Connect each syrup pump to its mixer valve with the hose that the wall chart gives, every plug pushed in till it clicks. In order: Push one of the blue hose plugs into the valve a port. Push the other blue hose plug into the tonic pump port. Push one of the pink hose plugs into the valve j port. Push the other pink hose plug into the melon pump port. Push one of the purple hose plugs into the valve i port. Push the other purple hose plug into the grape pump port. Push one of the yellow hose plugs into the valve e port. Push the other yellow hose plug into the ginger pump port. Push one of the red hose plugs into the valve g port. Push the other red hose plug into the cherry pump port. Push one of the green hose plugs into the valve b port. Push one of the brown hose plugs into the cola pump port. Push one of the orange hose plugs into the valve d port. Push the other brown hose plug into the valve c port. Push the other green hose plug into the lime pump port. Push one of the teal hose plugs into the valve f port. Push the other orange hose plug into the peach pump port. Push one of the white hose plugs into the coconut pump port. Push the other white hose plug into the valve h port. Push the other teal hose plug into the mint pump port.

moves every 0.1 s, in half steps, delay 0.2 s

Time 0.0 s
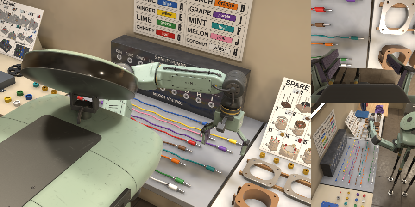C531 R566691503500600500587500451120e478642524

hold
R500494500
R500480500e500482500
R500464500e500464500
R500456500e500456500
R500456500e500458500
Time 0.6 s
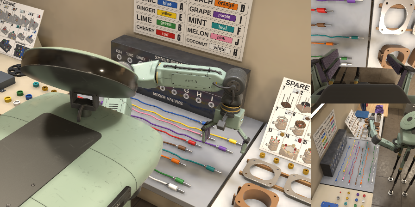C531 R566687503500600500587500451120e478638523

R500460500e500458500
R500476500e500470502
hold
hold
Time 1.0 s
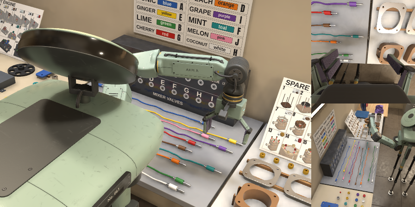C531 R566679503500600500587500451120e478629524

hold
hold
hold
B500501500
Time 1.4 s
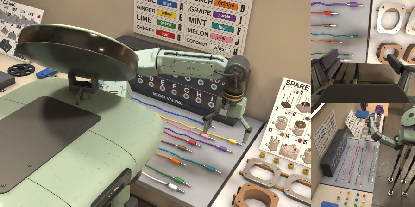C531 R566679503500600500587500451120e478629524

B501505499
B502511499
B504518498
B505524497
B506528497
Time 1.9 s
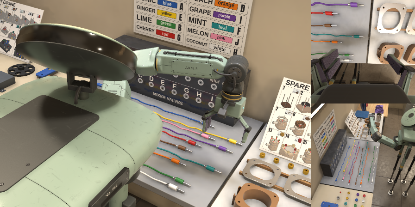C531 R563679505500600500587500451120e475629527

B507533496
B508536495
B508538495
B509540496
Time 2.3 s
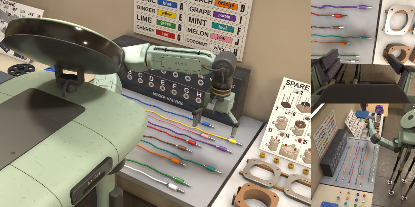C531 R554679513500600500587500450120e466629536

B509540496
B508540495
B507537495
B507534496
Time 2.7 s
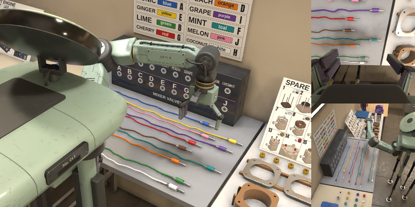C531 R542679523500600500586500449120e454629547

B507529497
B506525497
B504520497
B503514498
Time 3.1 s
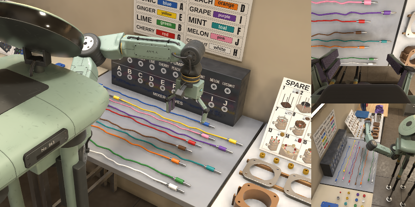C531 R533679532500600500585500448120e446629556

B501507499
hold
hold
hold
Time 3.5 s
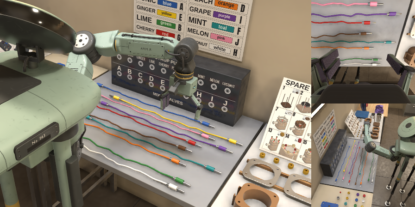C531 R530679535500600500585500447120e443629559

hold
R483504521500494500460e486526517
R466510542502486498460e472554535
R454514560502480498460e456556535
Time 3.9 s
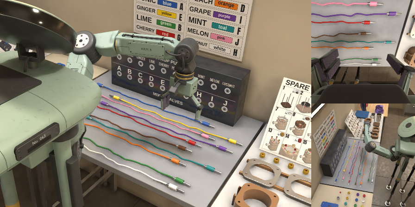C531 R529679535500600500585500448120e442632560

R451514565502478498460
R448514569504476499460
R449514567504478499460
R449516567502478500460
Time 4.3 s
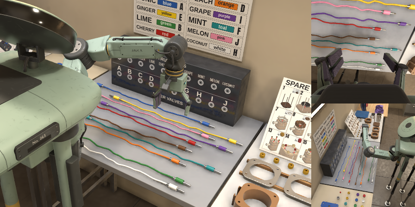C531 R519682548502600502592499461098e430640565

R449514567504476501460e442506494
R446514568504476501460e442504492
R447514564504478501462e448508493
R448516569504478501500e451510491
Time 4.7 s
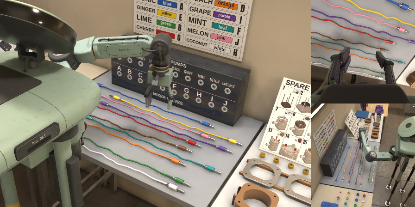C531 R508685563501600505598500479062e417643565

R451516567504478499500e455510490
R449514567504476499500e457510491
R446514568504476501500e461506490
R447516566504478501500
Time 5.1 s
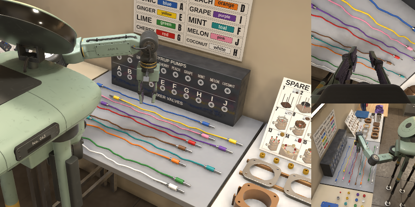C531 R496688578501600507600499496028e407645563

R447516566504478501500
R446514568504476501500
R449514567504476501500e477504491
R451516565504478501500
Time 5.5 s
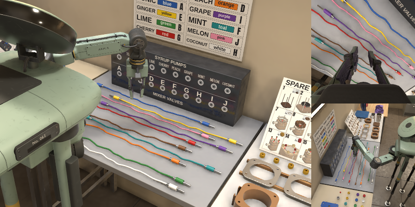C531 R485692593499600509599499513028e399648561

R448514569506478501500
R448514569504476501500
R446514568503476503500e492504498
R449514567503476503500e493502496
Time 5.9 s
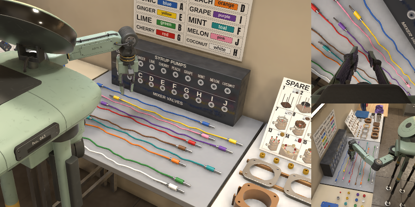C531 R473695608497599512595499530028e396650560

R449514567504478501500e498506502
R449516567505478503500e500508502
R447516566505476503500e503508505
R447514566503476503500e507508506
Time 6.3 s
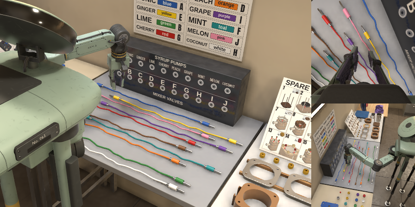C531 R462698623494599513588500547028e395651561

R448514569504478501500
R448514569504478501500
R448514569503476503500
R449514567505478503500
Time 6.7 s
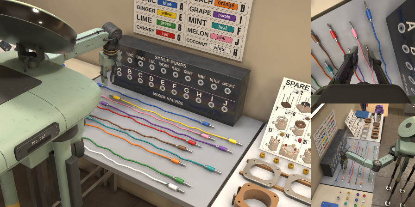C531 R450701638490599513579500562028e398654563

R449514567505478503500e531512517
R450514563503478503500e539508517
R454512562503478503500e547510518
R465510548503484503500
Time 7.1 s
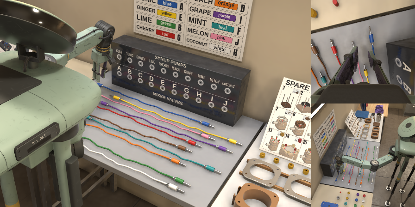C531 R438705653486598513567500575028e406657567

R477508532503490503500
R490504516
R499498506502498502500
R500498500
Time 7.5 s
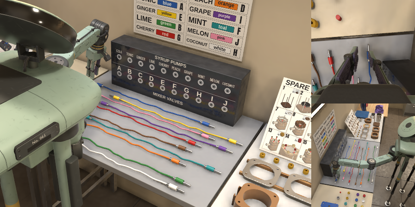C531 R431707662483598512558500581028e413660570

hold
hold
R527512498500498500500
R552526495500494500500
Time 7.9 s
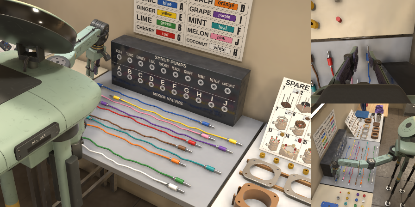C531 R431707662482598512557500582028e413659570

R555540493500494500500
R538546494500496500500
R521542498
R508536502
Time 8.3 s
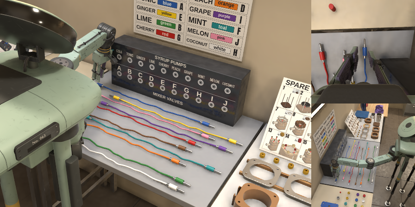C531 R440713661482598512555500584028e416663571

R502528500
R498520500
R498510500
hold
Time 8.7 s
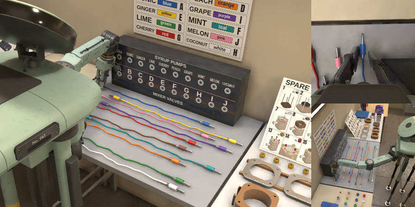C531 R442720661482598512554500584028e416667572

R500504500500500500472
Re498494498
hold
hold
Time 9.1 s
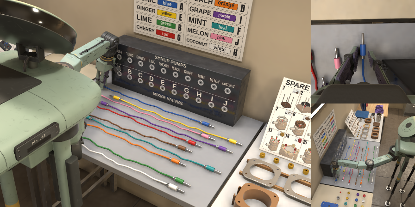C531 R442721661482598512554500584025e415666572

hold
hold
hold
hold
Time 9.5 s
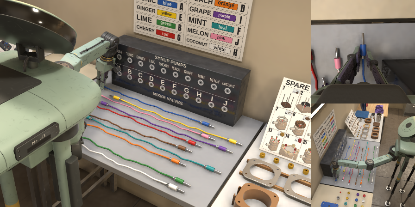C531 R442721661482598512554500584015e416666572

hold
hold
R500480502500506498500
R502458502500514498500
R500454500502524500500
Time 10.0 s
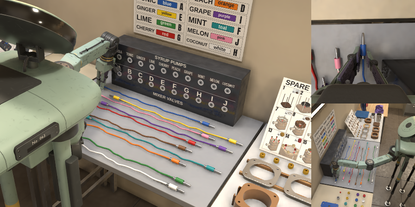C531 R442719661482598512556500583015e415665571

R500462498502534502500
R503472497500538502500
R508474493500538500500
R509476488500538500500e474482488
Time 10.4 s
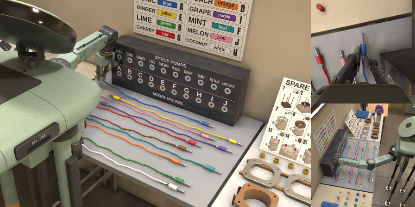C531 R442711661485597517574500568015e412661570

R509478486500538500500e472482486
R512480484500538500500e474488488
R514480483500538500500e474490488
R514480481500538500500
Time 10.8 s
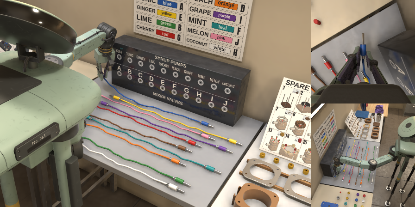C531 R444706658490597521590500544015e406658567

R512482480500538500500
R512484480500536500500
R512484480500536500500
R514482481500538500500
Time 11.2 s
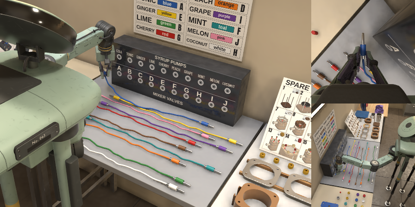C531 R447702653496597524599500517015e400657565

R514484483498538500500e488494491
R514488483498538500500e486494489
R512492484500538500500
R511496486500538500500
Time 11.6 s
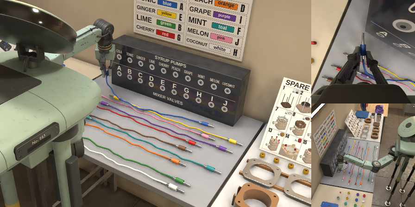C531 R451699649503597523599500488015e397656563

R510502490500538500500
R505514495500538498500
R504524499500536498500
R502528502500524500500
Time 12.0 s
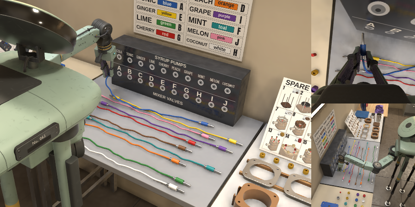C531 R453699647510597522591500459015e394659562

R503528503500516500500e498512502
R502516502
R500506500
hold
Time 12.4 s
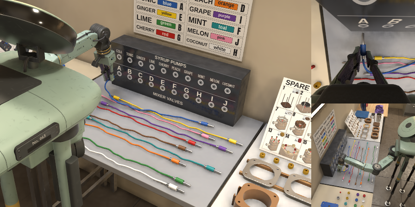C531 R453704647513597521585499447015e393662563

hold
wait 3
R502500502
R503500507
R504500509
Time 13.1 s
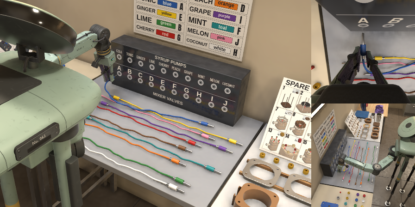C531 R453704648513597521585499448015e393662563

R506500509
R506500509502500500500
R506500509
R506500509
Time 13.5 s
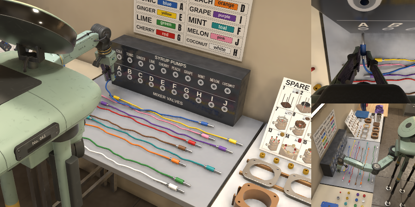C531 R454705650513597521585500447015e395662564

R506500509
R504500509
R504498509
R506498509
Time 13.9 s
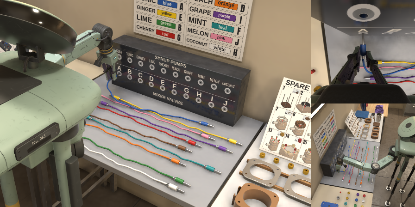C531 R456705652513597521585500447015e398663565

R506500511
R506500509
R506500509
R508500512
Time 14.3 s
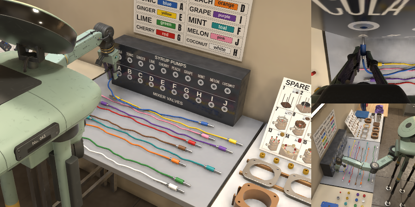C531 R457704653513597521585500447015e401663566

R507500514
R508500512
R508500512
R509500516
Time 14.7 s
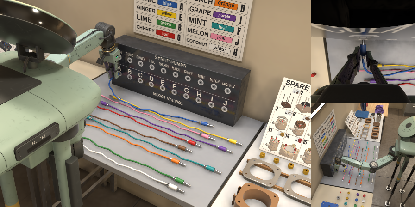C531 R458704655513597520585500447015e403663567

R511502517
R513502517
R511502517
hold
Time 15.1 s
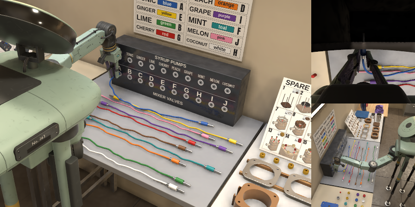C531 R459704657513597520585500448015e406663568

hold
R502502502
R498502498502500498514
R498502498502500498513
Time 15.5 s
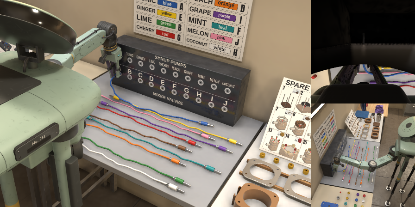C531 R459704657513597520585500448015e407663569

hold
R498502498500502500500
Re500492500
hold
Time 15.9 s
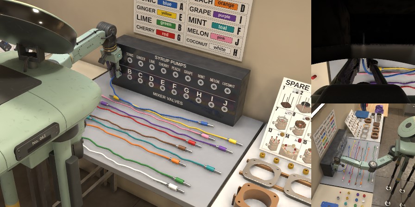C531 R459704657513597521585500447015e405663568

hold
hold
R500494498
R498472498500502500500
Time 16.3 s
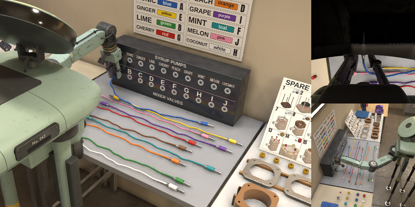C531 R459705657513597521585500447028e405662568

R502450492500508500500
R519450469500520500500
R538464447500530502500
R552486431498532502500e482490490
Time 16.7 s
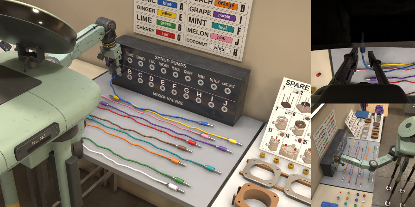C531 R461696654515597520581500441028e405659567

R564500420498534500500e479494491
R569508417498534500500e485502495
R570510421498532502500e496506499
R576512422498532502500e505508503
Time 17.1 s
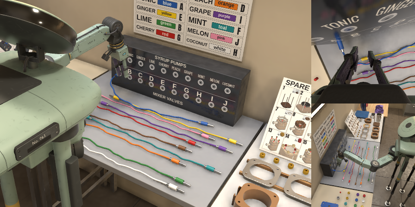C531 R473695637518597516564501423028e401658565

R578510425498534500500e513508507
R579512425498534500500e522508511
R579514429498532500500e528506512
R584514434498532500500e538504514
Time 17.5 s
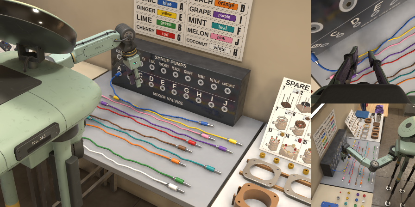C531 R490697621521597511542501409028e403659567

R584512440498532502500
R582510450500530502500
R578510460500528500500
R579512464498528500500e561506513
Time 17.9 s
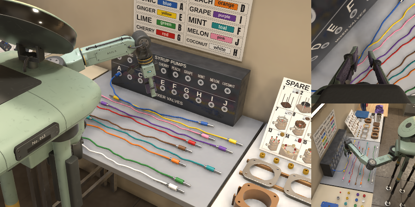C531 R508700607522598505520500402028e414660570

R579512466500528500500e561502509
R581512466500526500500e568506508
R578510470500526500500e568508506
R580510470500526500500e573508503
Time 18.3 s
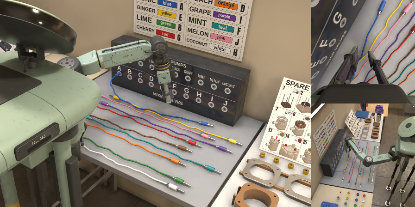C531 R526702599522598500499500400028e428662573

R580510468500526500500e576508500
R580510468500526500500e575504494
R582510469502526498500
R576510471502524498500
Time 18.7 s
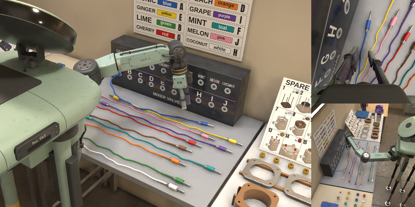C531 R544705592520598494478499402028e446663572

R569510472500524500500
R556508479500518500500
R538506486500512498500
R518502494
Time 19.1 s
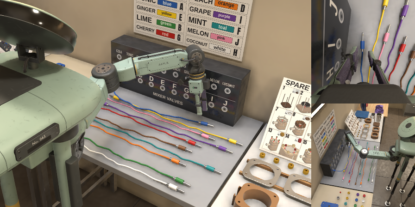C531 R559707587519598491462499408028e461665569

hold
hold
hold
hold
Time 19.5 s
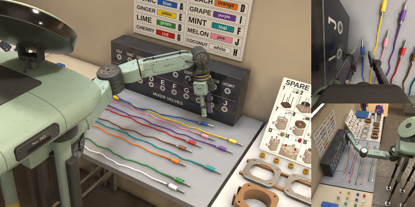C531 R561707586520598491459500409028e463666569

R491518504500496500500e487500505
R483538511500490500500
R486544509500492500500
R495540505
R498534502
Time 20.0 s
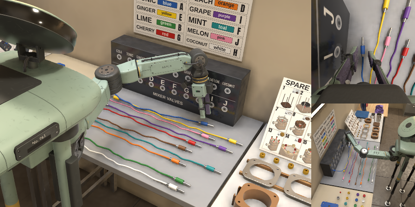C531 R559712587520598492464500407028e460668570

R498528500
R498522500
R500516500
R500508500
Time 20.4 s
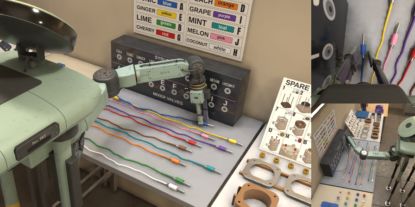C531 R558719587520598492464500407028e459672571

hold
hold
R500502500500500500472
hold
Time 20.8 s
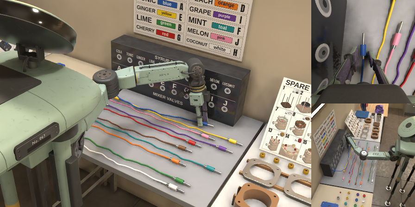C531 R558721587520598492464500407028e459672571

hold
hold
hold
hold
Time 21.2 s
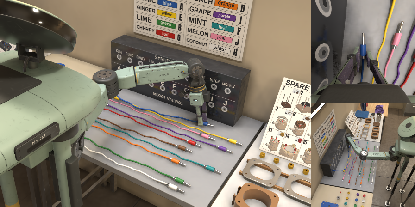C531 R558721587520598493464500407016e459672571

hold
hold
R502474500500496500500e505478497
R497446503500490500500
